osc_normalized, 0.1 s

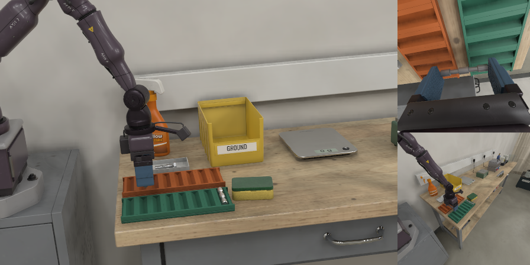R 374 -102 69, 0 0 -100, 0 -100 0, 79. Camera 397 -1307 547, 9 95 -31, 99 -11 -7

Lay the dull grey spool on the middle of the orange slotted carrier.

[0.074, 0.111, -0.016, 0.000, 0.000, 0.000, -0.48]
